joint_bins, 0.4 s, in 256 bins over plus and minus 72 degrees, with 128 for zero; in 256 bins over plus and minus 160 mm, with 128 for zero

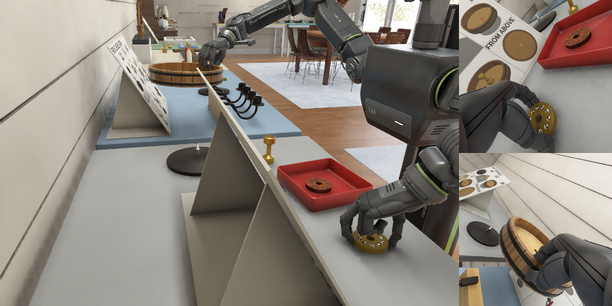R joints -19 136 -1 95 31 35 87, 562 -312 181, 33 29 -90, 67 60 43, 4, tips 13 31 103, 18 48 106, 3 48 105, -10 49 102, -23 56 92. L joints 108 98 -108 121 93 -55 -8, 417 371 14, 0 0 -100, -87 50 0, 54, tips 13 -5 105, 20 -73 106, 5 -71 106, -8 -34 56, -18 -33 50. Torso joints 537. Base. Camera 758 753 366, -22 -89 -41, -97 23 1

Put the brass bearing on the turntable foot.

128 128 128 128 128 128 128 0 128 128 128 128 127 127 128 129 128 128 128 128 128 127 128 128 128 128 128 128 128 128 143 128 122 128 127 132 128 128 130 128 128 128 128 128 128 128 128 128 128 128
